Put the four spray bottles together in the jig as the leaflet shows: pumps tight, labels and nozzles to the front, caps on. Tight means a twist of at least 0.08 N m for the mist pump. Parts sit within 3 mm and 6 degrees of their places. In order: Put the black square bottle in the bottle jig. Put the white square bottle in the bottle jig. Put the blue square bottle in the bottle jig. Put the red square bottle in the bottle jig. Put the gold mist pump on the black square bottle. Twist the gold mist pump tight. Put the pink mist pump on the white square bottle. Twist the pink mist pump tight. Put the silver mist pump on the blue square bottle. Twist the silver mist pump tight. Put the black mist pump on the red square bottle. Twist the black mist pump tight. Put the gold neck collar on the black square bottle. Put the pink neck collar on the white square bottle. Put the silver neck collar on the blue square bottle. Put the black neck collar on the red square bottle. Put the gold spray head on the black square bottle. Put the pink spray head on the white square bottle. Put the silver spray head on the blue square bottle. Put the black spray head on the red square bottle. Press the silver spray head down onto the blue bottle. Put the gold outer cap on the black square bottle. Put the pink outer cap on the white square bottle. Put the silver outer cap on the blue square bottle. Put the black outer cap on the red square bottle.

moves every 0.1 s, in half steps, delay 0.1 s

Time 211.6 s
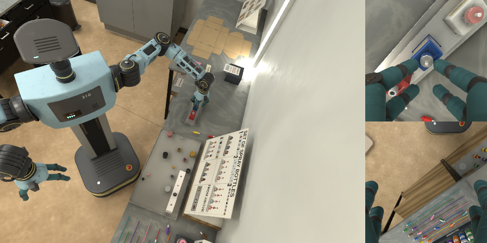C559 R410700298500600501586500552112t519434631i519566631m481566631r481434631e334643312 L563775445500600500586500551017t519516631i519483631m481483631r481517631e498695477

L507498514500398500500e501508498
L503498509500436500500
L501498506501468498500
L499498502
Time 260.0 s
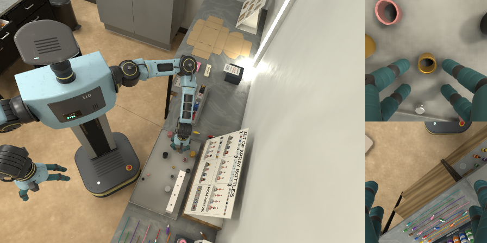C559 R410700298500600501586500552112t519434631i519566631m481566631r481434631e334643312 L535794379500600500400500510033t519524632i519475631m481474632r481526631e530694441

Lt500495499i500508498m500508498r500492498
Lt500496500i500505500m500506500r500495500
L499498502t500497499i500504499m500505499r500496499
L499488502t500494498i500508498m500507498r500494498
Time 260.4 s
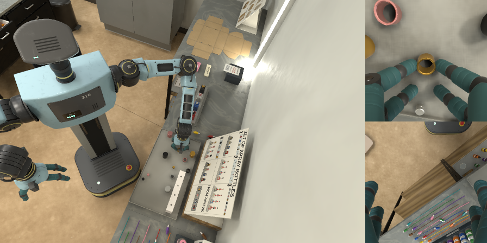C559 R410700298500600501586500552112t519434631i519566631m481566631r481434631e334643312 L535794379500600500400500510019t519517631i519482631m481483631r481517630e530693440

L499472504t500492497i500513495m500510496r500490496
L503448517500498500500
L509428534500496500500t500491497i500514495m500507497r500493498
L518418567500492500500
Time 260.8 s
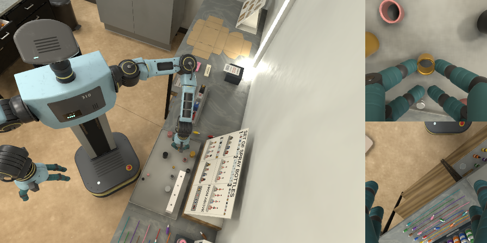C559 R410700298500600501586500552112t519434631i519566631m481566631r481434631e334643312 L535790380500600500400501510017t519516631i519483631m481492628r481508628e529692443

L529416598502488501500
L536426624502484501500m500502499e422474611
L541436637502482501500e409476605
L543448646502482501500e404482595
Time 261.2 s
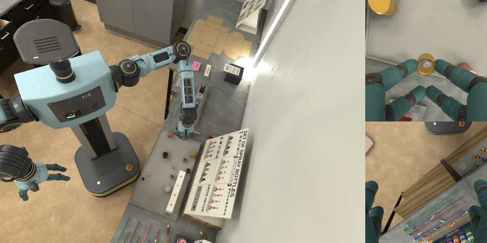C559 R410700298500600501586500552112t519434631i519566631m481566631r481434631e334643312 L540777394501600500400501503016t519516631i519483631m481493627r481507628e519687459

L544458648502482501500e409480576
L544466651502482501500e412478564
L546470652500480500500e422482549
L547474653500480500500e431486539
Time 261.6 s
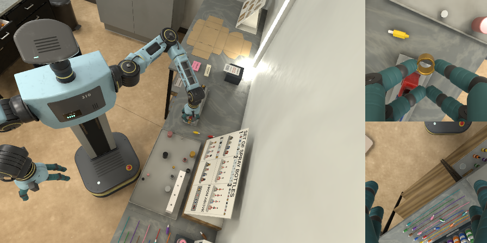C559 R410700298500600501586500552112t519434631i519566631m481566631r481434631e334643312 L547769418500600499400500493016t519516631i519483631m481493627r481507628e504684474

L545478654501480498500e444490527
L545482654503480499500e455496521
L545486654503480499500e470502513
L547490653503482499500e483506508
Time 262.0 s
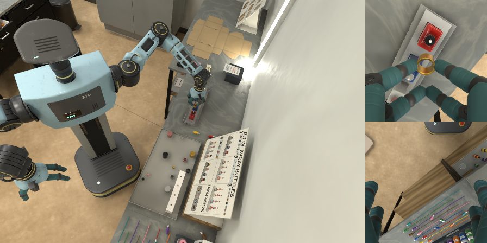C559 R410700298500600501586500552112t519434631i519566631m481566631r481434631e334643312 L555765444500600499402500482016t519516631i519483631m481493627r481507628e493682479

L547496653501482498500e499512502
L547502653501482498500e512516496
L544508648501482498500e524524492
L540516632503482499500e533526486
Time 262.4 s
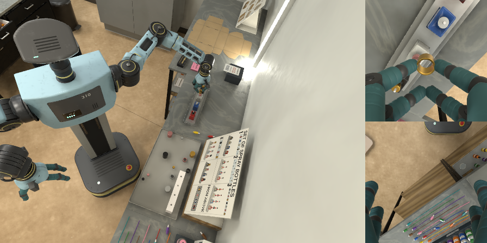C559 R410700298500600501586500552112t519434631i519566631m481566631r481434631e334643312 L563765470500600499404499471016t519516631i519483631m481493627r481507628e492684480

L532524607503486499500e538528479
L522528572504490498500e534528484
L512528539
L505520515
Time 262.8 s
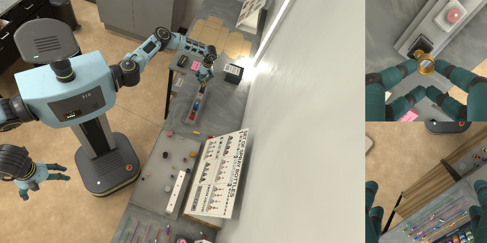C559 R410700299500600500586500552112t519434631i519566631m481566631r481434631e334643312 L569768489499600499407499463016t519516631i519483631m481493627r481507628e498689477

hold
hold
hold
L501508496
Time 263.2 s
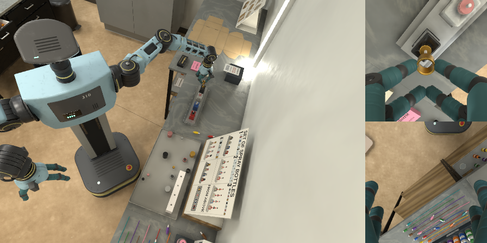C559 R410700298500600501586500552112t519434631i519566631m481566631r481434631e334643312 L570771491500600500407500462016t519516631i519483631m481493627r481507628e499690477

L502514489
L503516488
L504514491
L502514494
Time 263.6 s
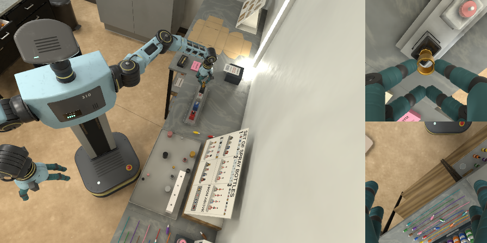C559 R410700298500600501586500552112t519434631i519566631m481566631r481434631e334643312 L570773490500600500407500462016t519516631i519483631m481493627r481507628e500691476

L499514497
L498516499
L498518499
L498520499
